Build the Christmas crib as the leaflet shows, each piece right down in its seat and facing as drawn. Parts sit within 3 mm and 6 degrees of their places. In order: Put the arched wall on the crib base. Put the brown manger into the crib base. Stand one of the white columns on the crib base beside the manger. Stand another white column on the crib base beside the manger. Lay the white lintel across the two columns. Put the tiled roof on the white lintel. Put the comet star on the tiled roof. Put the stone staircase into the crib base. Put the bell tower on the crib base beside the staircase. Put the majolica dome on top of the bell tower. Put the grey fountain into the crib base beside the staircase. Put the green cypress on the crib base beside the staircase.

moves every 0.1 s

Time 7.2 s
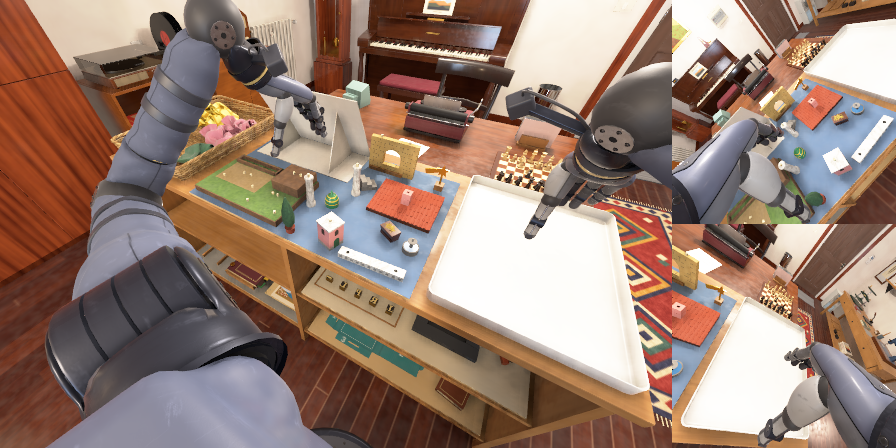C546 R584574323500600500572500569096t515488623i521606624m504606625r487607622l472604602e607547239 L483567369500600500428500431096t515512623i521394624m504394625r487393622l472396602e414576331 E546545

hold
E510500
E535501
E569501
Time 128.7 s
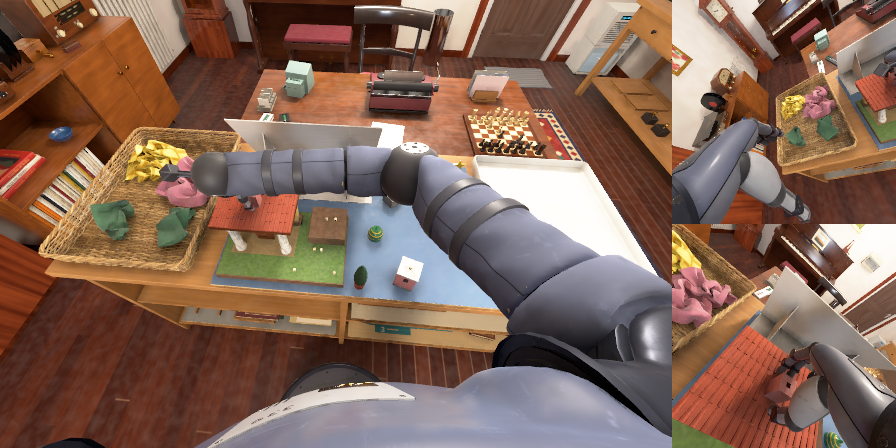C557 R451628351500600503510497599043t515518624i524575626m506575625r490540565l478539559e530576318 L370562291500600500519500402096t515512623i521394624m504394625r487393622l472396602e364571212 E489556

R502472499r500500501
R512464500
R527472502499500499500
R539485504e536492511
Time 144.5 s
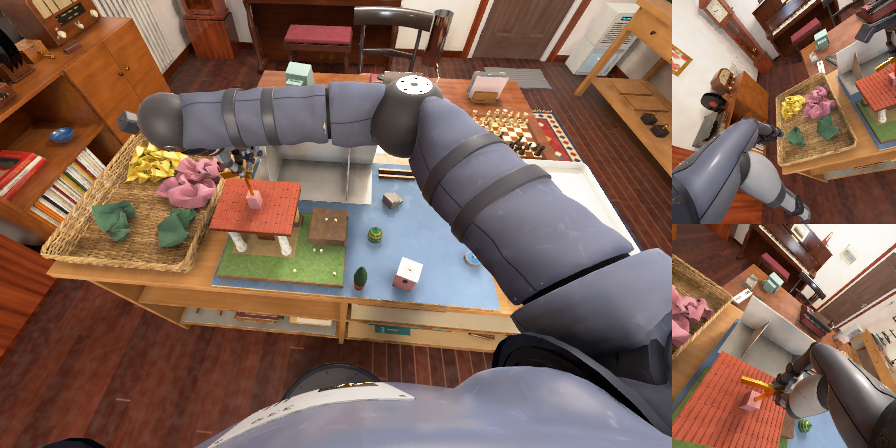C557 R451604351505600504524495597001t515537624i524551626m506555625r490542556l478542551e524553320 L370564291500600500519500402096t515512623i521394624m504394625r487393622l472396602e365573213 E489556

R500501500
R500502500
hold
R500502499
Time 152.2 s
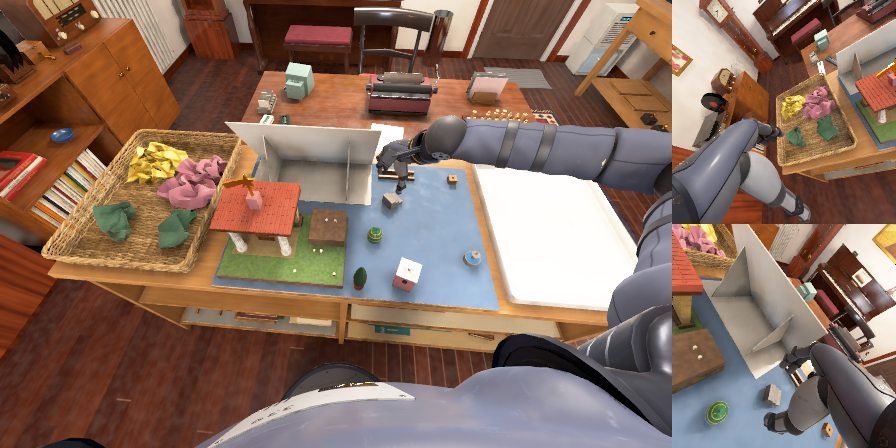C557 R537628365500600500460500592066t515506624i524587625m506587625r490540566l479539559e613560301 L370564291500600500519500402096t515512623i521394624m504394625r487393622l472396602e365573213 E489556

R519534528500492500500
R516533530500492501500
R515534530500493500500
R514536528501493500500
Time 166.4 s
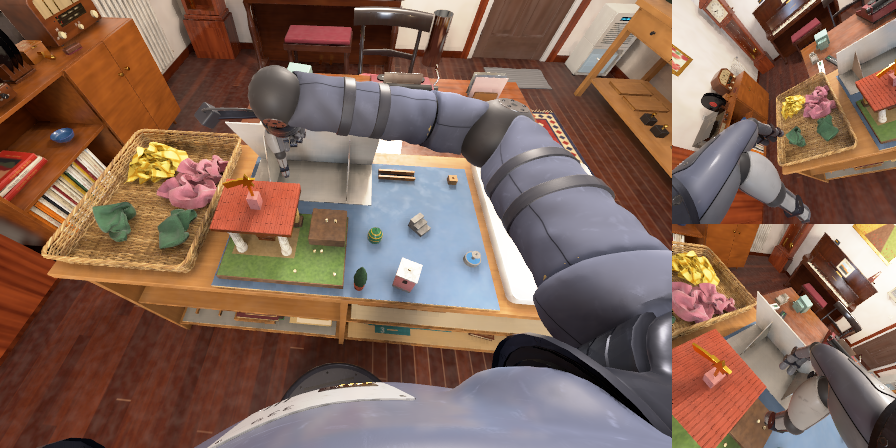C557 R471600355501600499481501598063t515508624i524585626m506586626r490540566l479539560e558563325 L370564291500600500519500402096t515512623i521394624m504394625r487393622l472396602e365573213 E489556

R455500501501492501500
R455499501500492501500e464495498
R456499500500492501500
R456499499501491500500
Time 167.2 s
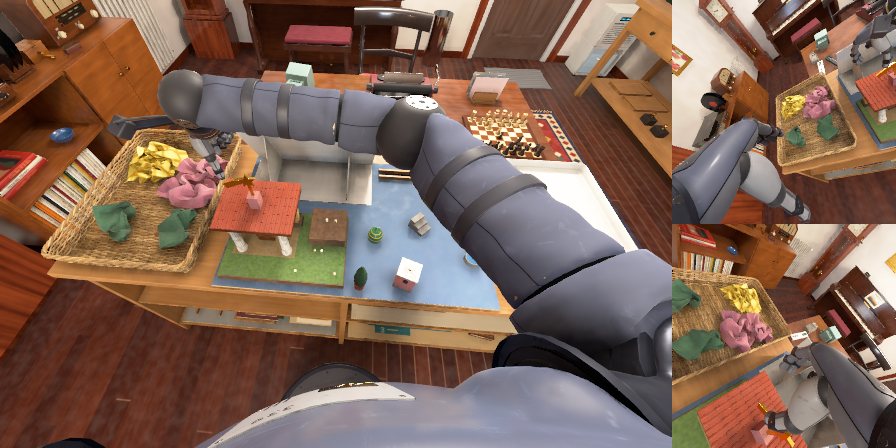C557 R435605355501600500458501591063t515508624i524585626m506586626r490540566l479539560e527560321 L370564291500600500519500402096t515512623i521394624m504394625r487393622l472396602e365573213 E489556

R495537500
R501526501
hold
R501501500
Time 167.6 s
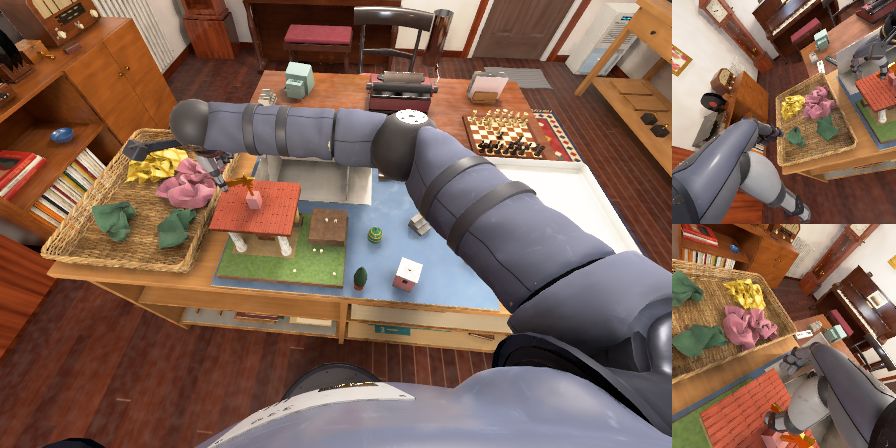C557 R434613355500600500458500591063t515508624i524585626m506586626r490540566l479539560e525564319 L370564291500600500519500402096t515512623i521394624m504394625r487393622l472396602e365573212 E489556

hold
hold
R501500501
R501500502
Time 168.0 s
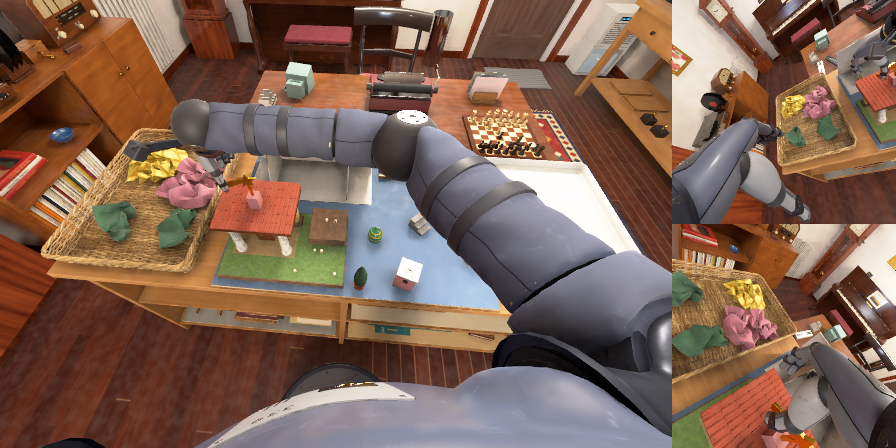C557 R435613355500600500458500591063t515508624i524585626m506586626r490540566l479539560e525564319 L370564291500600500519500402096t515512623i521394624m504394625r487393622l472396602e365573213 E489556

R501500503
R500500502
R500500502
R500500502
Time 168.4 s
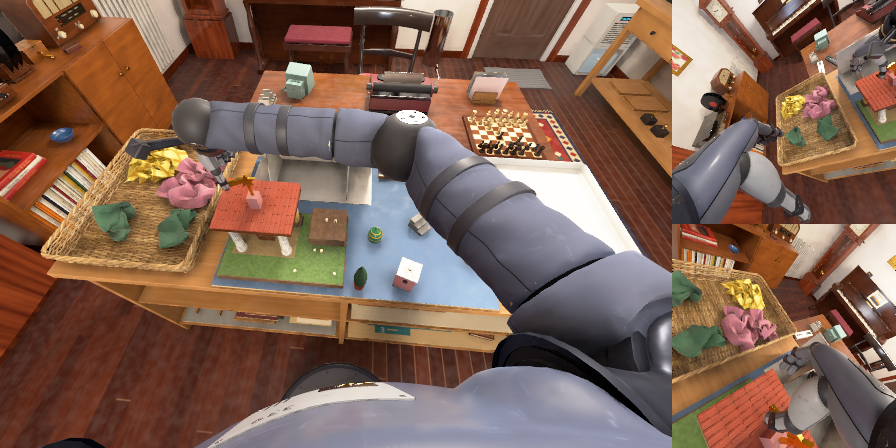C557 R435613357500600500459500591063t515508624i524585626m506586626r490540566l479539560e525564319 L370564291500600500519500402096t515512623i521394624m504394625r487393622l472396602e365573213 E489556

R501500502
R501500502
R501500503
hold
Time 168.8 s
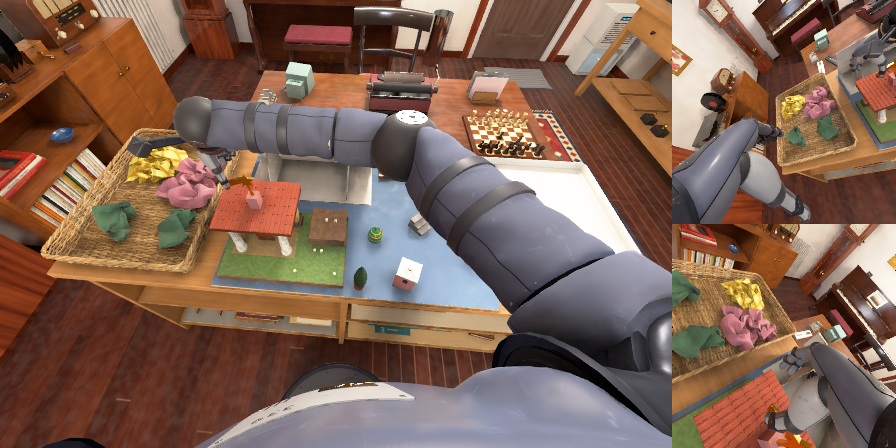C557 R435614358500600500458500591063t515508624i524585626m506586626r490540566l479539560e525564319 L370564291500600500519500402096t515512623i521394624m504394625r487393622l472396602e365573213 E489556

R500500501
hold
hold
hold
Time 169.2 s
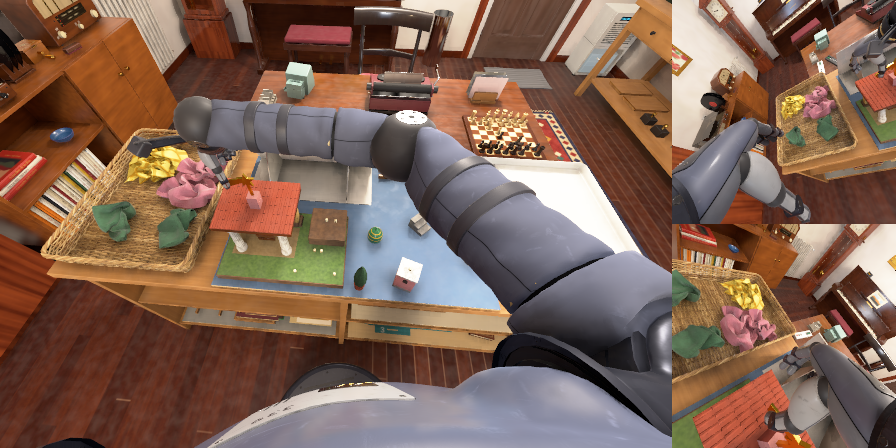C557 R435614358500600500458500591063t515508624i524585626m506586626r490540566l479539560e525564319 L370564291500600500519500402096t515512623i521394624m504394625r487393622l472396602e365573213 E489556

R500495496
R500490492
R500485494
R500482497
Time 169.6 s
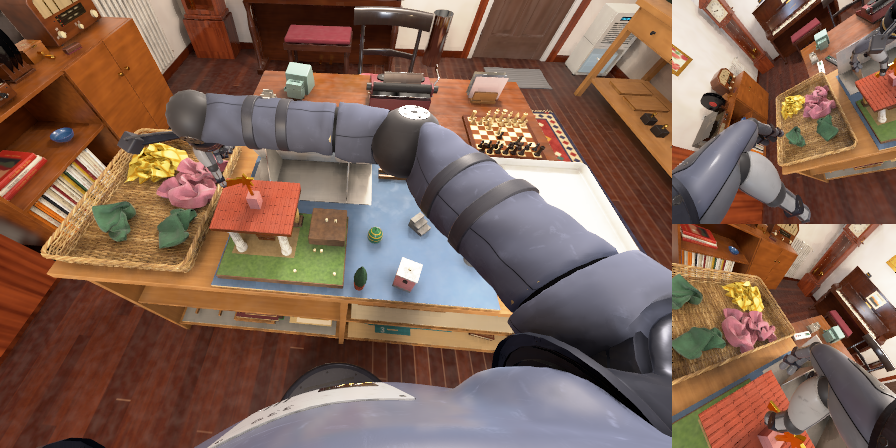C557 R434609356500600500459500591063t515508624i524585626m506586626r490540566l479539560e525563320 L370564291500600500519500402096t515512623i521394624m504394625r487393622l472396602e365573213 E489556

R500481499
R500482500e501487501
R500482500e501482502
R501483500e501479502
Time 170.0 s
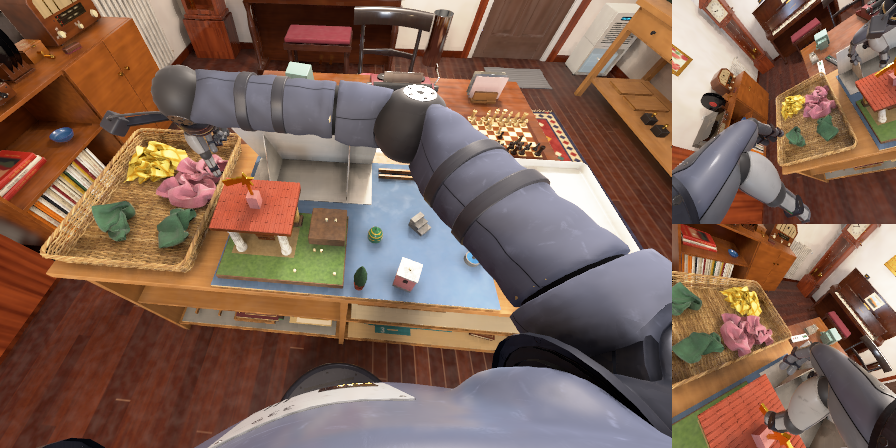C557 R434600355500600500458500591063t515508624i524585626m506586626r490540566l479539560e525555320 L370563291500600500519500402096t515512623i521394624m504394625r487393622l472396602e365571213 E489556

R501489500
hold
hold
hold
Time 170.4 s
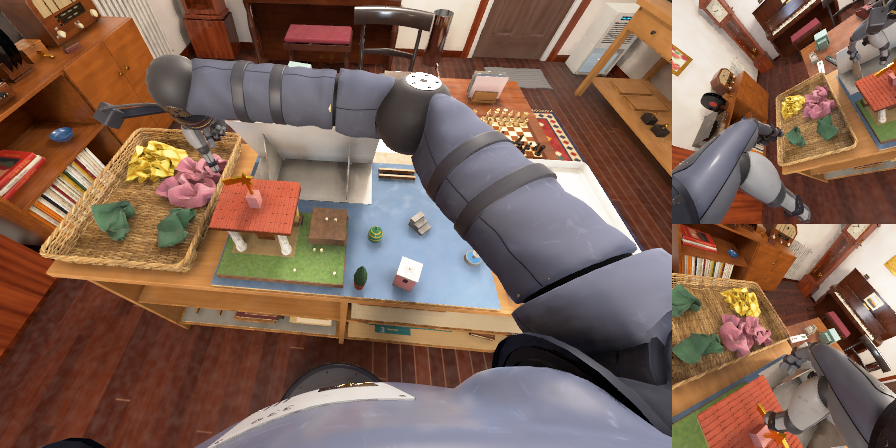C557 R435598355500600500459500591063t515508624i524585626m506586626r490540566l479539560e526553321 L370563291500600500519500402096t515512623i521394624m504394625r487393622l472396602e365572213 E489556

R520501499500495500500t500499500i500501500m500501500
R540502498500490500500
R550502498500488500500
R551502497500487500500e558502508
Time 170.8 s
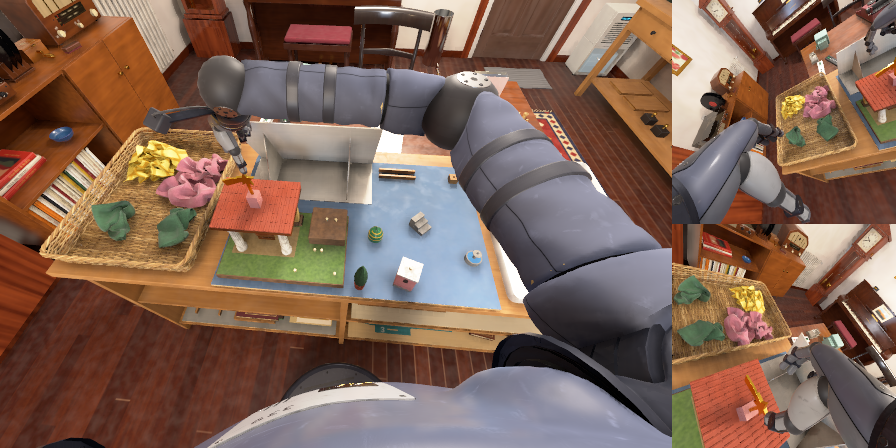C557 R450599354500600501446500584064t515507624i524586626m506586626r490540566l479539560e542555325 L370563291500600500519500402096t515512623i521394624m504394625r487393622l472396602e365572213 E489556

R550502497499488500500
R548503497499488500500
R547505497499488500500
R546504498500488500500
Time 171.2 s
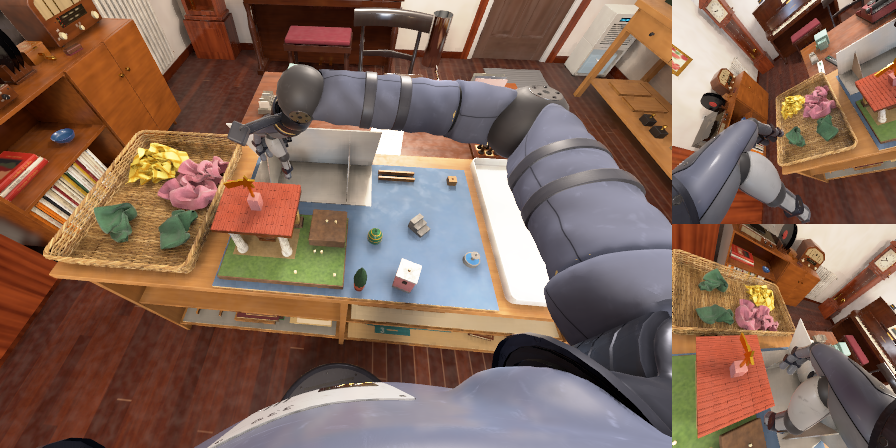C557 R471603353500600500432500573064t515507624i524586626m506586626r490540566l479539560e566559325 L370566291500600500519500402096t515512623i521394624m504394625r487393622l472396602e366575213 E489556

R545507499500488500500
R543510500499486500500e545502488
R542515502499484499500
R541518503500483499500
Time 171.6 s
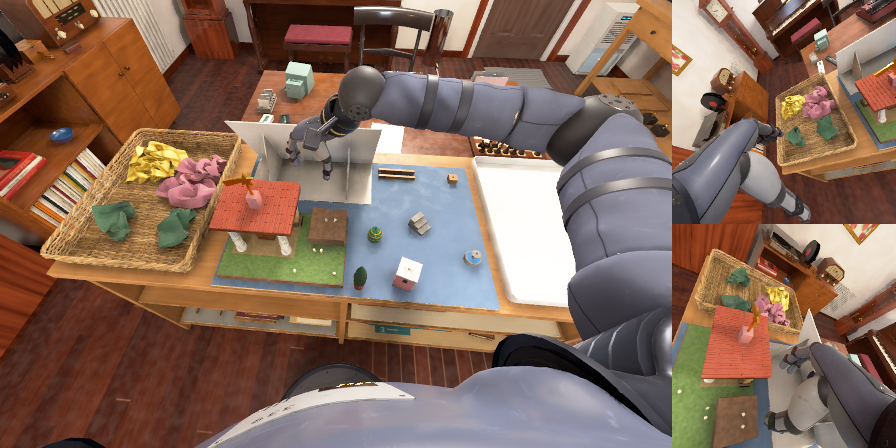C557 R490606353500600501417500556064t515507624i524586626m506586626r490540566l479539560e586559319 L370564291500600500519500402096t515512623i521394624m504394625r487393622l472396602e365573213 E489556

R541520504500482500500
R543522504499482500500
R544521504500482500500
R543520503500482500500
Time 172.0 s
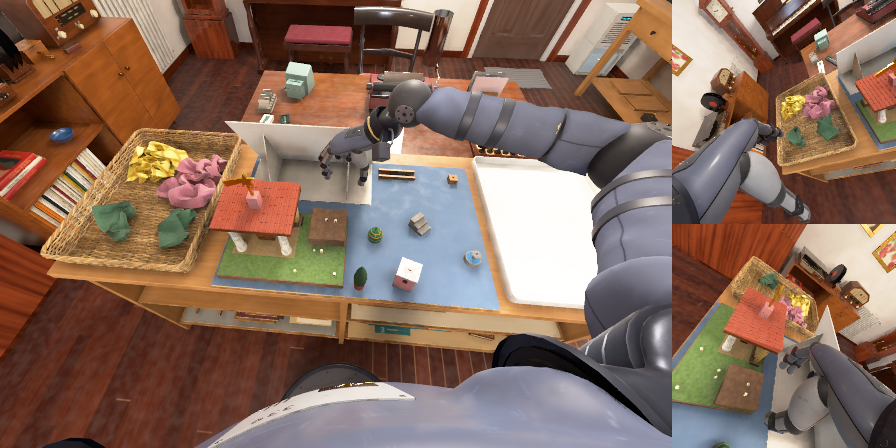C557 R508616355500600500405500532064t515507624i524586626m506586626r490540566l479539560e600563311 L370564291500600500519500402096t515512623i521394624m504394625r487393622l472396602e365573213 E489556

R543520503500482500500
R543520503500482500500
R543521503500482499500
R543521503500482499500e511505490
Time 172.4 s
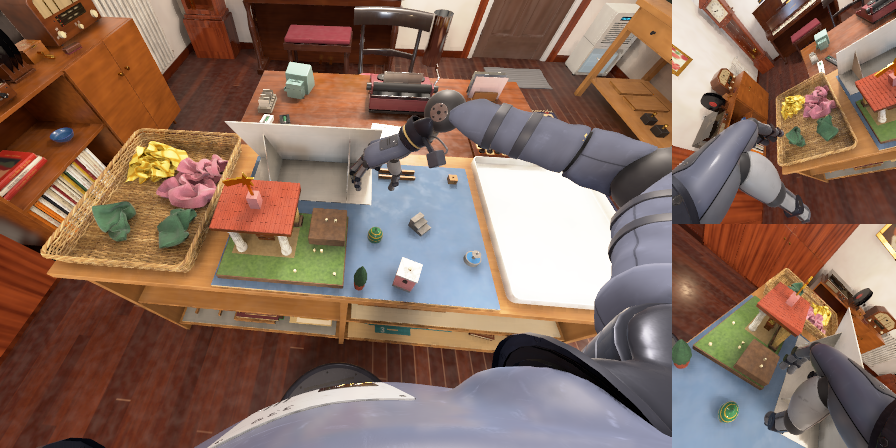C557 R527624356500600500400500506064t515507624i524586626m506586626r490540566l479539560e608567304 L370564291500600500519500402096t515512623i521394624m504394625r487393622l472396602e365573213 E489556

R543521503500482500500
R541520504500482500500
R536519503500482500500
R532519503500482500500
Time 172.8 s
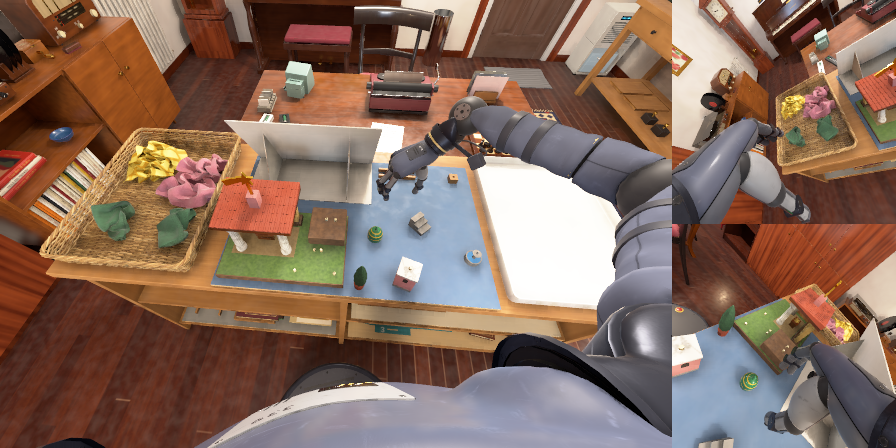C557 R544632357499600500402499480064t515507624i524586626m506586626r490540566l479539560e610569301 L370563291500600500519500402096t515512623i521394624m504394625r487393622l472396602e365572213 E489556

R531523503500483499500
R531527504500483499500
R530528504500482499500e487507508
R527527504500482500500
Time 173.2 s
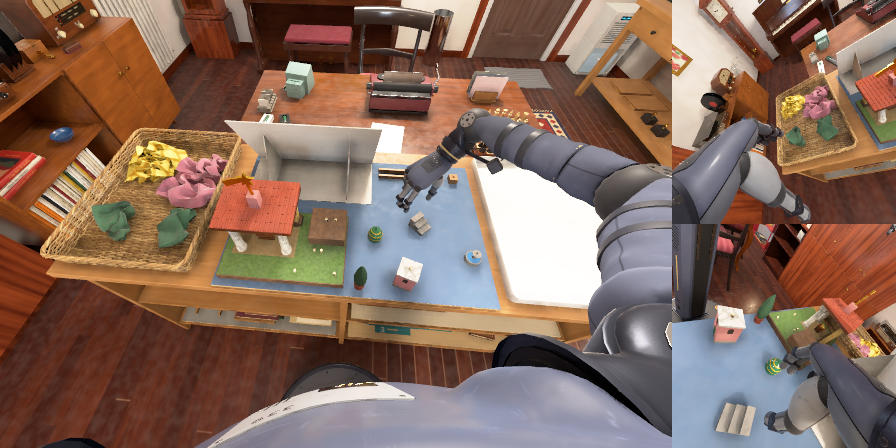C557 R557644358499600500411499455064t515507624i524586626m506586626r490540566l479539560e607574303 L370564291500600500519500402096t515512623i521394624m504394625r487393622l472396602e365573213 E489556

R523525504500482500500
R518526503500484499500
R513533502501490499500
R508539501
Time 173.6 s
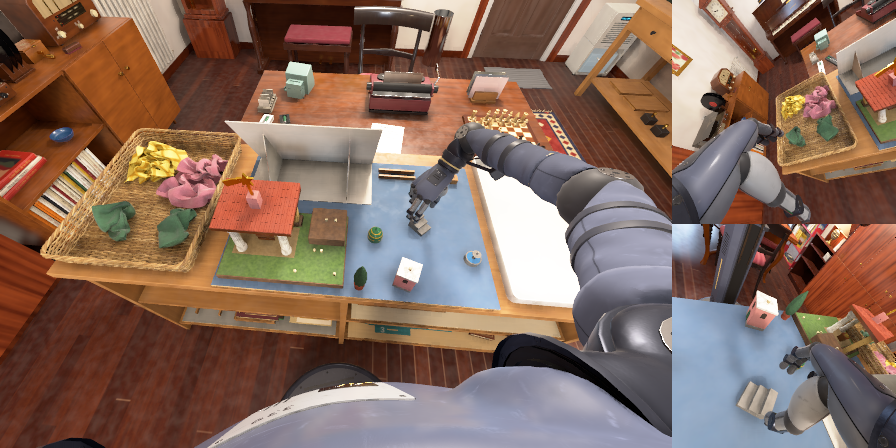C557 R565658359499600500421499439064t515507624i524586626m506586626r490540566l479539560e599579307 L370564291500600500519500402096t515512623i521394624m504394625r487393622l472396602e365573213 E489556

R505527501
hold
R500500500
hold
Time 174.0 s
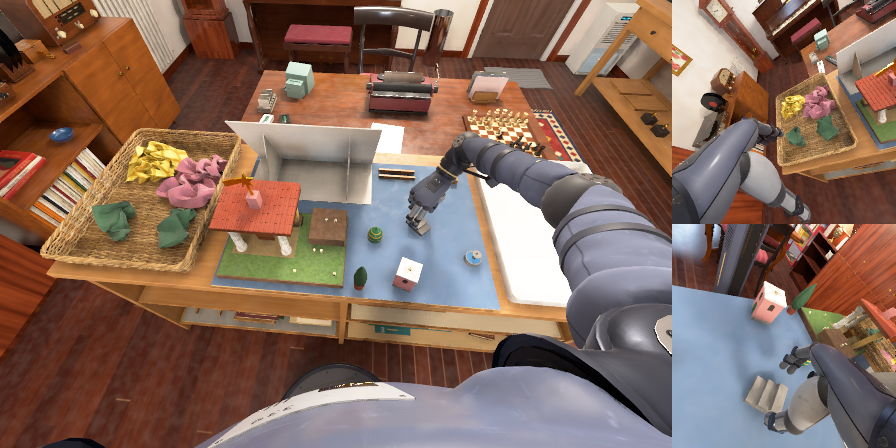C557 R565662360500600500421500439064t515507624i524586626m506586626r490540566l479539560e595583308 L370564291500600500519500402096t515512623i521394624m504394625r487393622l472396602e365573213 E489556

R500501500
R500506500
R500511501
R500513501
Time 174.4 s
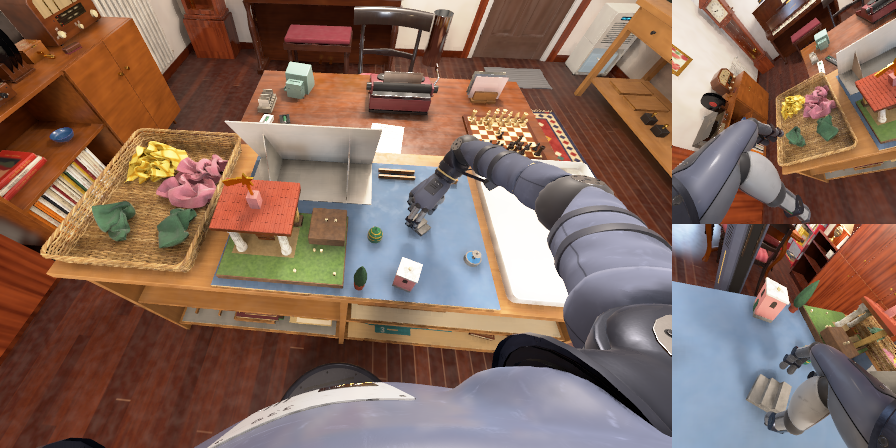C557 R565665360500600500421500439064t515507624i524586626m506586626r490540566l479539560e593584308 L370564291500600500519500402096t515512623i521394624m504394625r487393622l472396602e365573213 E489556

R499514501
R499514501
R499512501
R500508501
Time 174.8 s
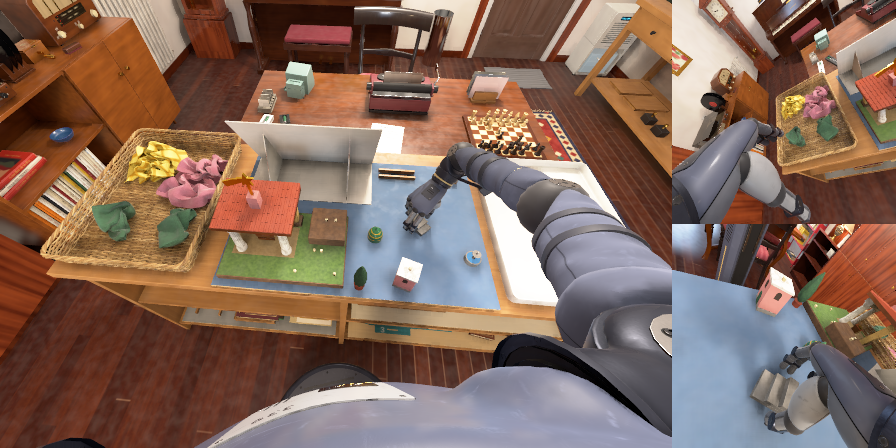C557 R565671360500600500421500439064t515507624i524586626m506586626r490540566l479539560e588587310 L370564291500600500519500402096t515512623i521394624m504394625r487393622l472396602e365573213 E489556

hold
hold
hold
Rt500505500i500496500m500495500
hold
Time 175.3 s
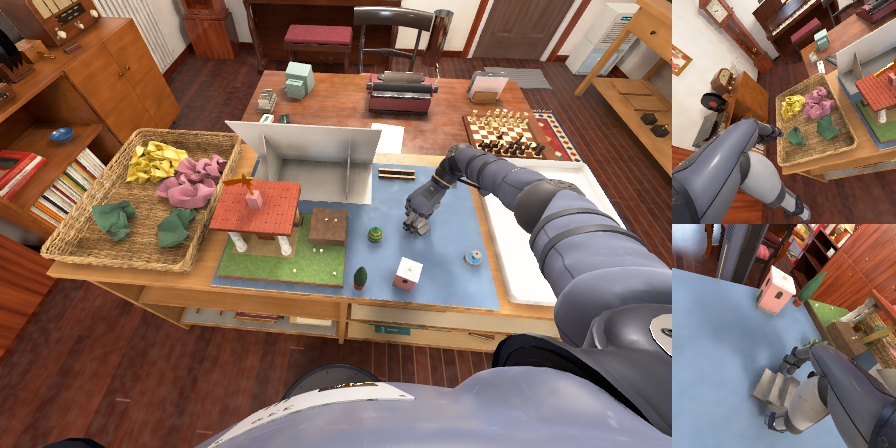C557 R565671360500600500421500439060t515509624i524584626m506584626r490540566l479539560e587588310 L370564291500600500519500402096t515512623i521394624m504394625r487393622l472396602e365573213 E489556

Rt500505500i500495500m500495500
Rt500504500i500495500m500495500
Rt500504500i500495500m500495500
Rt500504500i500495500m500495500
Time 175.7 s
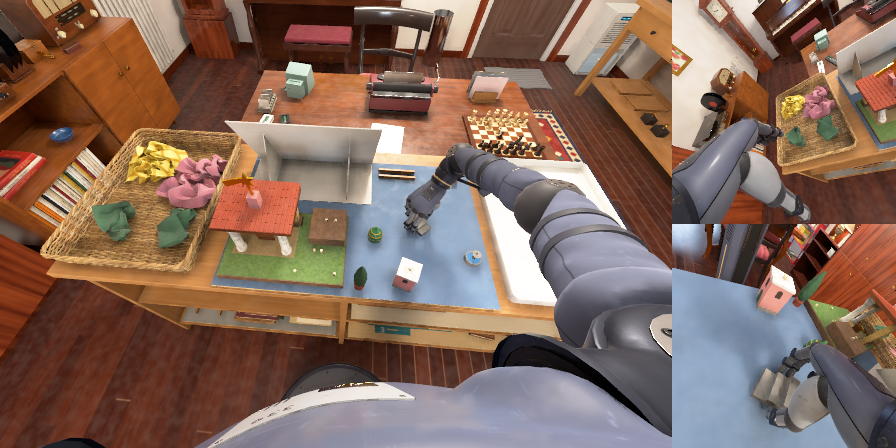C557 R565671360500600500421500439048t515515624i524578626m506577626r490540566l479539560e587588310 L370564291500600500519500402096t515512623i521394624m504394625r487393622l472396602e365573213 E489556

Rt500504500i500495500m500494500
Rt500504500i500495500m500494500
Rt500504500i500495500m500494500
Rt500499500i500494500m500500499
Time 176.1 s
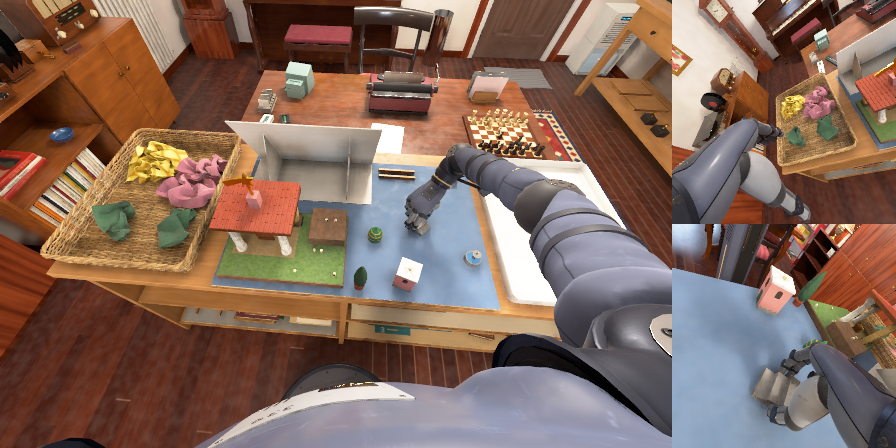C557 R565671360500600500421500439041t515516625i524573626m506572626r490540566l479539560e587588310 L370564291500600500519500402096t515512623i521394624m504394625r487393622l472396602e365573213 E489556

Rt500505499i500498499m500498499r500500499
Rt501512498i500497499m500495498r500500497l500500497
Rt501517497i499495499m500493498l501500497
Ri499494499r500500497
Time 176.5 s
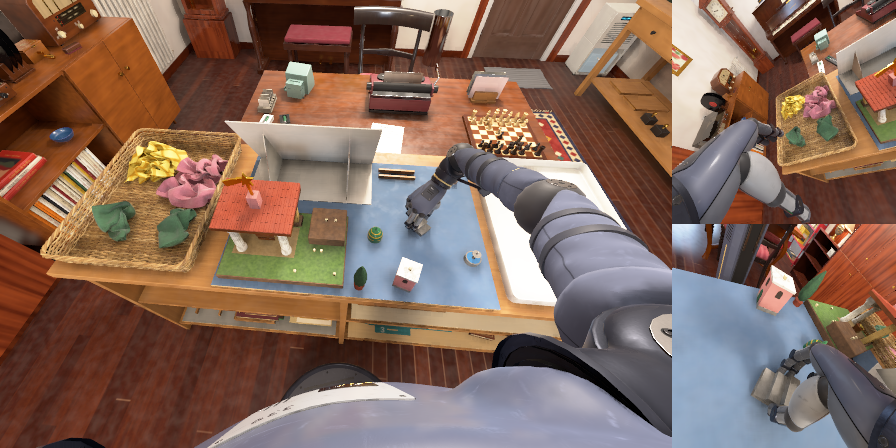C557 R565671360500600500421500439040t515518624i524573625m507572625r490540563l479539557e587588310 L370564291500600500519500402096t515512623i521394624m504394625r487393622l472396602e365573213 E489556

Ri499492499m499492498r500500497l501501498
R500492499l500500498
R500478499r500500497l500500498e518486498
R498470498m500492498l500500498
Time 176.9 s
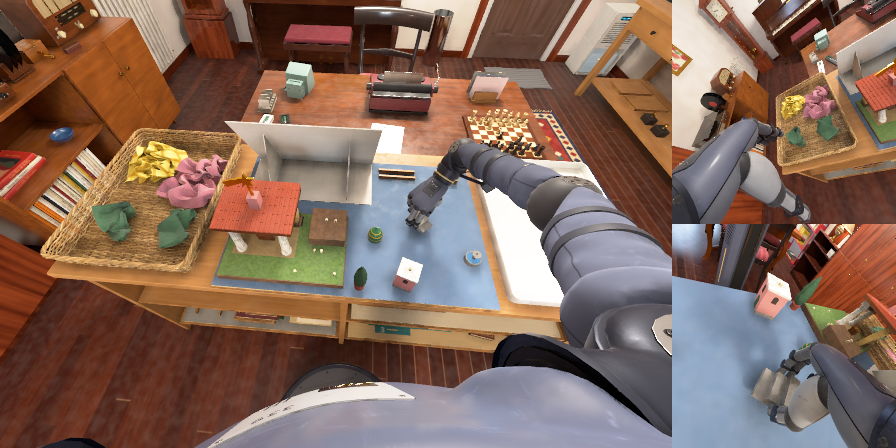C557 R565666360500600500421500439039t515518624i524572626m506572625r490540560l479540555e591586309 L370564291500600500519500402096t515512623i521394624m504394625r487393622l472396602e365573212 E489556

R492470495500501500500r500501497l500501498
R485476492500504500500
R479482491499509500500r500501498l500501498
R475488489499512501500
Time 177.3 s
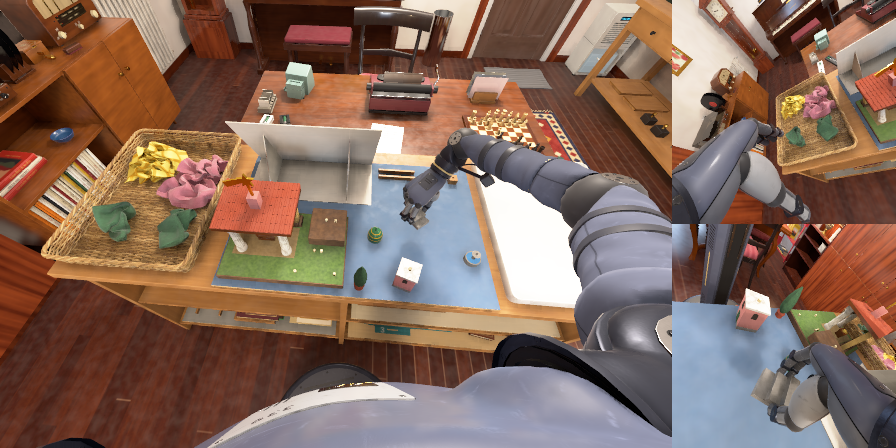C557 R558656357500600500416500446039t515518624i524572626m506572625r490541558l479541552e600580306 L370564291500600500519500402096t515512623i521394624m504394625r487393622l472396602e365573213 E489556

R473490488500512501500e515494492
R472490487500511500500r500501499l500501499
R472490486500511500500
R472491486500511501500
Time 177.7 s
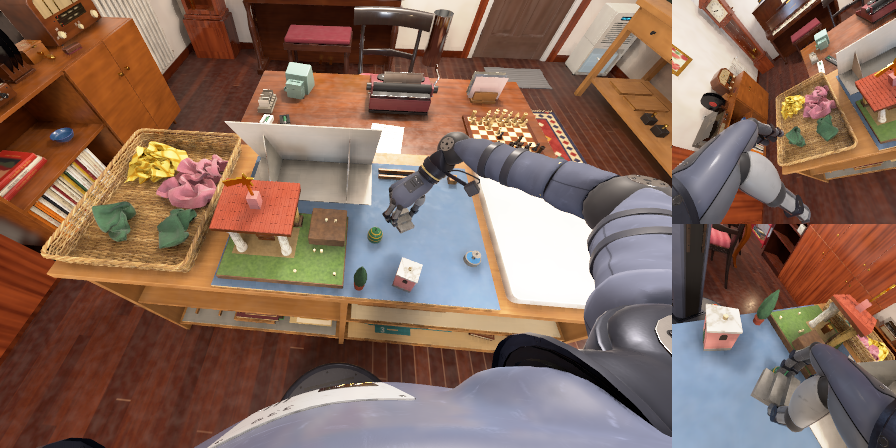C557 R545652351500600500408501462039t515518624i524572626m506572625r490542557l478542551e606578302 L370564291500600500519500402096t515512623i521394624m504394625r487393622l472396602e365573213 E489556

R472491486500510501500r500501499
R472493486500510500500
R471497485500511500500e504497499
R471500484500511501500
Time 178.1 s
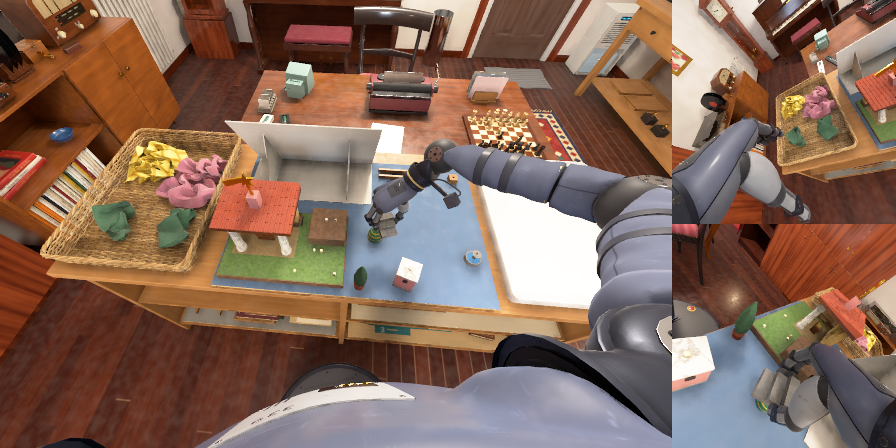C557 R533650345500600500403501477039t515518624i524572626m506572625r490543556l478542551e608576301 L370563291500600500519500402096t515512623i521394624m504394625r487393622l472396602e365572213 E489556

R472501484500511501500
R472502483500511500500
R472503483500511500500
R472503483500511501500
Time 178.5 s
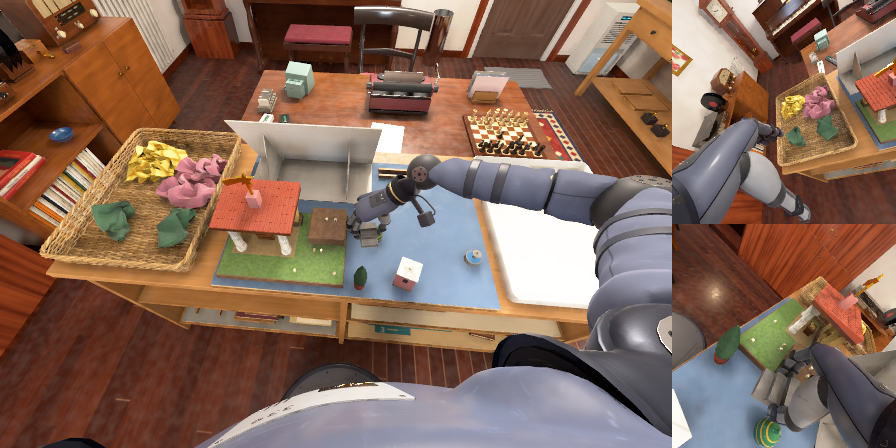C557 R520650338500600500400500493039t515518624i524572626m506572625r490543556l478542551e607577302 L370563291500600500519500402096t515512623i521394624m504394625r487393622l472396602e365572213 E489556

R472503483500511501500
R472504484500510500500
R471505487501510500500e486504508
R471508492501508500500
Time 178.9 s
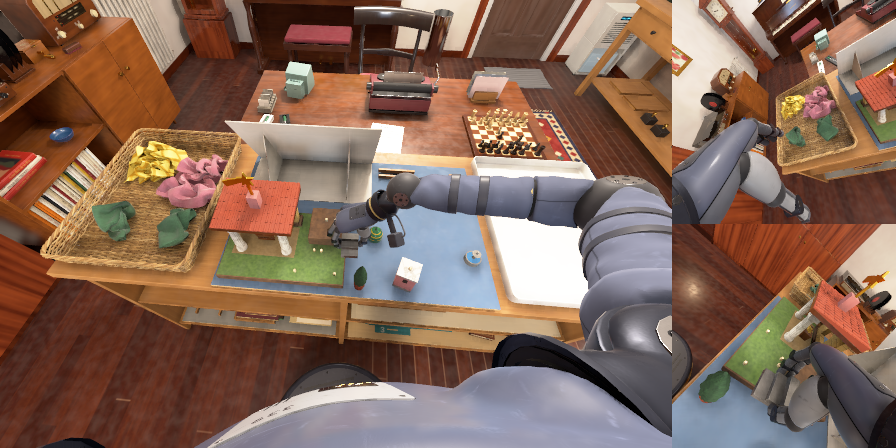C557 R508653332500600501400500508039t515518624i524572626m506572625r490543556l478542551e603580304 L370564291500600500519500402096t515512623i521394624m504394625r487393622l472396602e365573213 E489556

R470511497
R471513500
R472513502
R472513505
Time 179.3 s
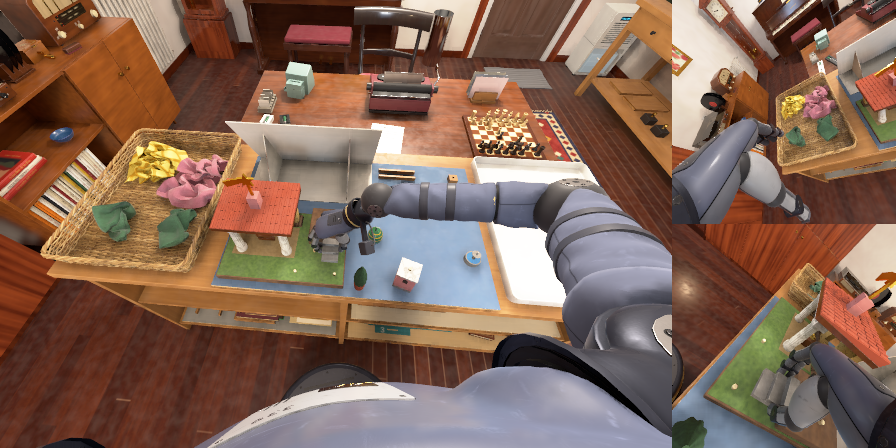C557 R495659332500600501400500510039t515518624i524572626m506572625r490543556l478542551e593585308 L370564291500600500519500402096t515512623i521394624m504394625r487393622l472396602e365573213 E489556

R471511507
R477507506
R489503503
R498500501
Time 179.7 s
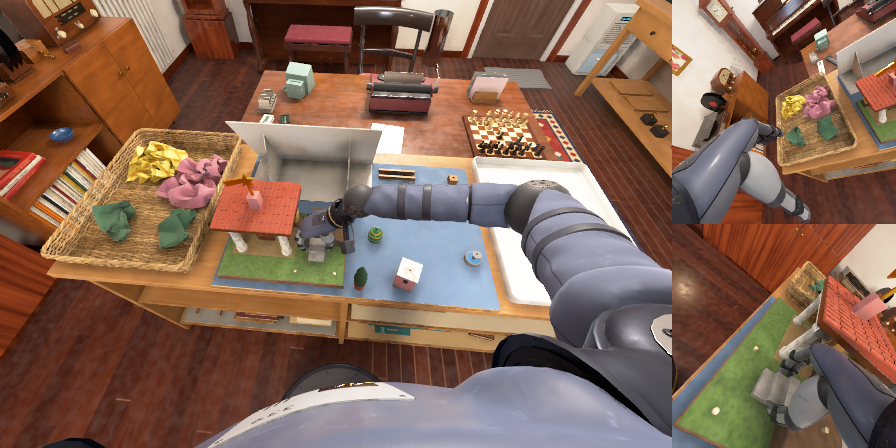C557 R488662334500600501400500510039t515518624i524572626m506572625r490543556l478542551e584589311 L370564291500600500519500402096t515512623i521394624m504394625r487393622l472396602e365573212 E489556

hold
hold
hold
R500501500
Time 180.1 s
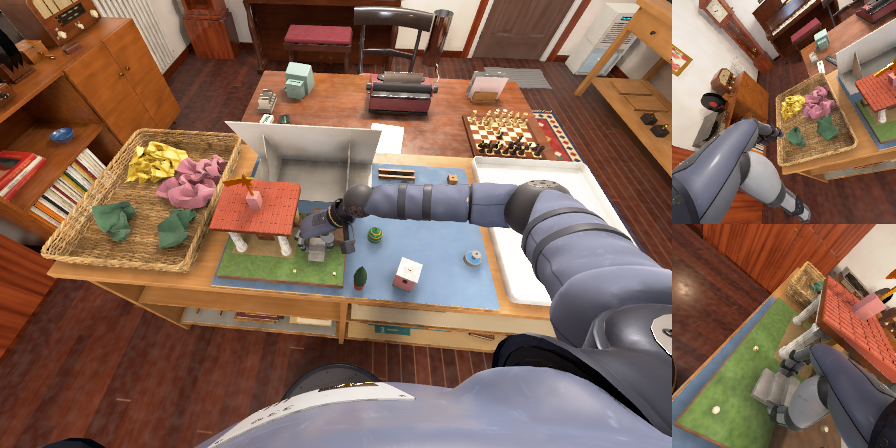C557 R487662334500600501400500510039t515518624i524572626m506572625r490543556l478542551e584589311 L370564291500600500519500402096t515512623i521394624m504394625r487393622l472396602e365573213 E489556

R500502501499499501500
R500502502
R501501502499500501500
hold
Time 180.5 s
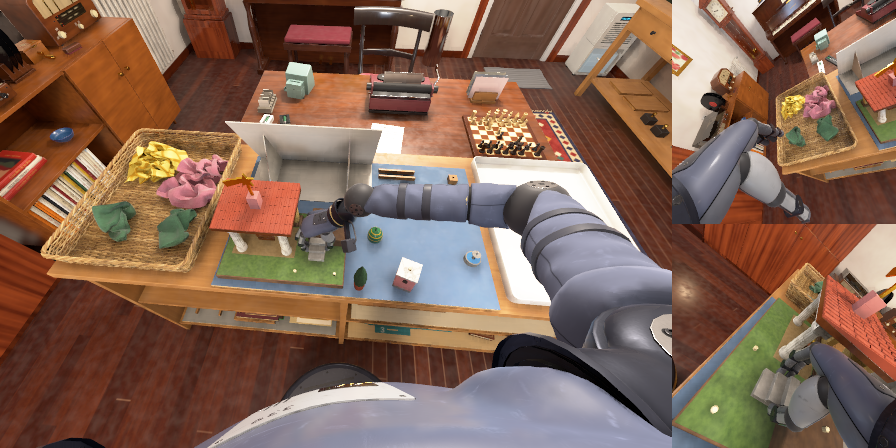C557 R488663335499600500400499509039t515518624i524572626m506572625r490543556l478542551e583589311 L370564291500600500519500402096t515512623i521394624m504394625r487393622l472396602e365573213 E489556

hold
hold
R500501500
R499502501501499500500
R499502500
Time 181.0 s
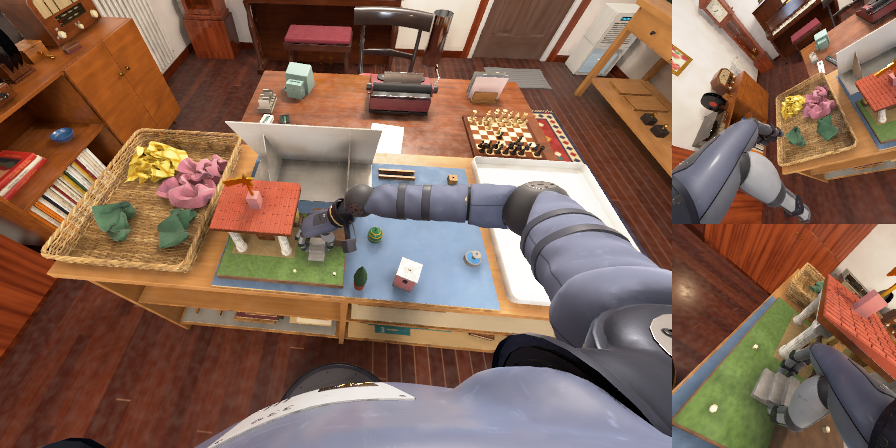C557 R487663335499600500400499508039t515518624i524572626m506572625r490543556l478542551e583590311 L370564291500600500519500402096t515512623i521394624m504394625r487393622l472396602e365573213 E489556

R500502500
R500502500e499498502
R500502499
R500502500
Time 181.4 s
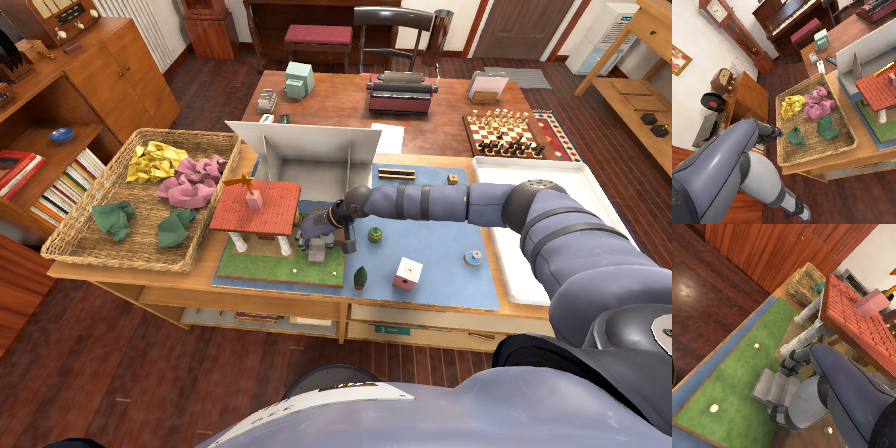C557 R487664335499600500400499508039t515518624i524572626m506572625r490543556l478542551e583589311 L370564291500600500519500402096t515512623i521394624m504394625r487393622l472396602e365573213 E489556

R500502500
R500502500
R500502500
R500502500
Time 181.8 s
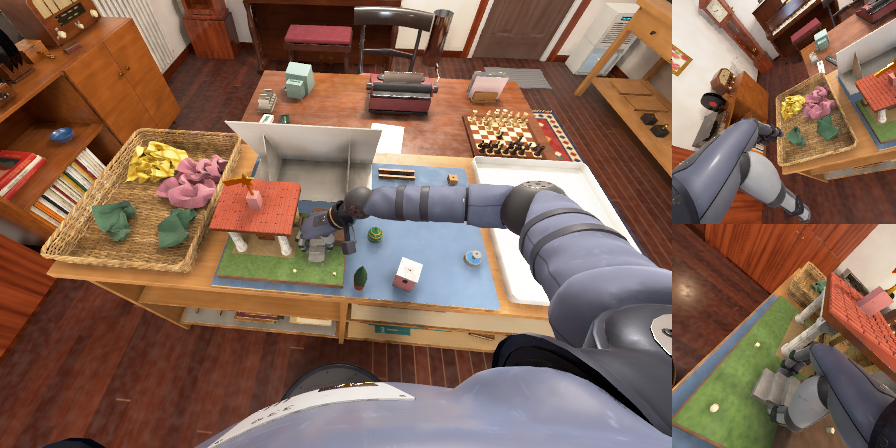C557 R487665335499600500400499508039t515518624i524572626m506572625r490543556l478542551e583590311 L370564291500600500519500402096t515512623i521394624m504394625r487393622l472396602e365573213 E489556

R500502500
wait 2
Rt500511499i499495499m500494499
Rt500504500i500498500m500498500
Rt500499500i500501500m500501500
Rt500498500i500502500m500502500
Rt500497500i500504500m500503500
Rt500496500i500504500m500504500
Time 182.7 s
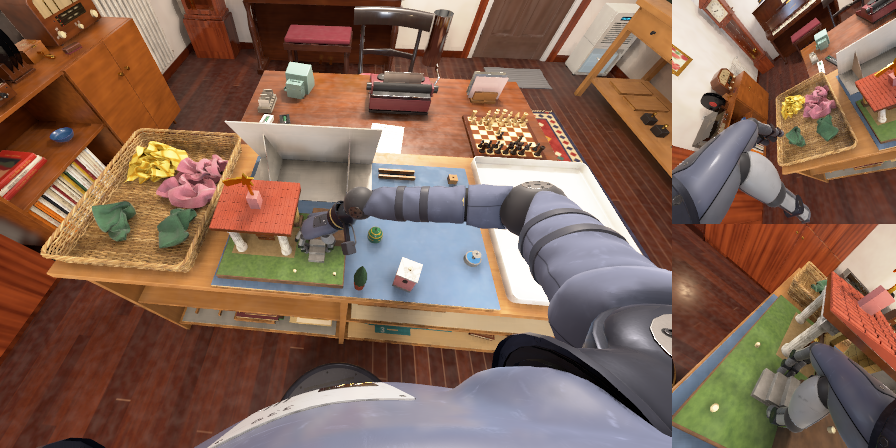C557 R487665335499600500400499508045t515515624i523574626m506574626r490543556l478542551e582590311 L370564291500600500519500402096t515512623i521394624m504394625r487393622l472396602e365573213 E489556

Rt500495500i500508500m500508500r500500503l501498502
Rt500498500r500499504l500499503
Rr500498507l500498506
hold
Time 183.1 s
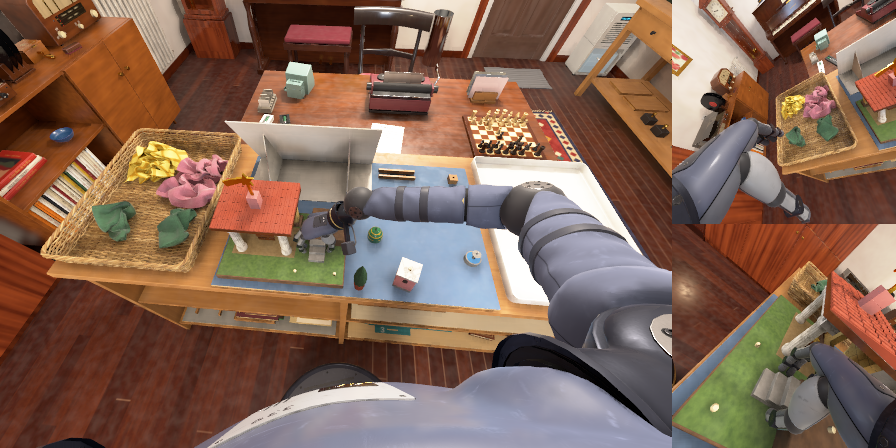C557 R487666335499600500400499508056t515511624i524582626m506582626r490541561l478540555e582590311 L370564291500600500519500402096t515512623i521394624m504394625r487393622l472396602e365573213 E489556

Rr499500503l500500502
Rr500500502l500500502
Rr500500502
Rl501499502
Rr500499501
R500499499
